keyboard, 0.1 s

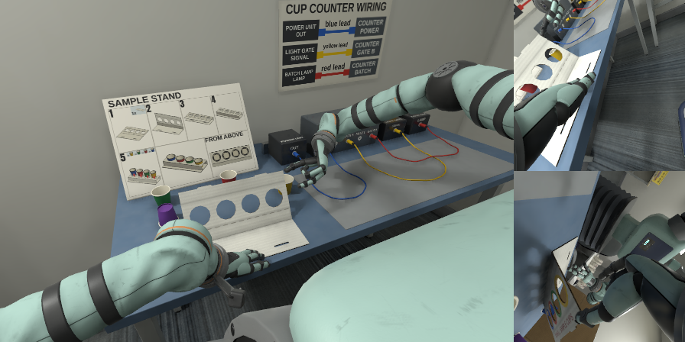R 82 337 532, -90 31 -31, 33 3 -94, 41, tips 13 3 105, 12 76 105, 5 37 62. L -44 439 290, 8 99 -12, -40 -8 -91, 25, tips 47 -87 62, 22 -120 81, 4 -129 85. Base. Camera 444, -2 51 86, 100 4 0

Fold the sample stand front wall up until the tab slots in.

R> a4 f1 s2 x1 L> s1 x1
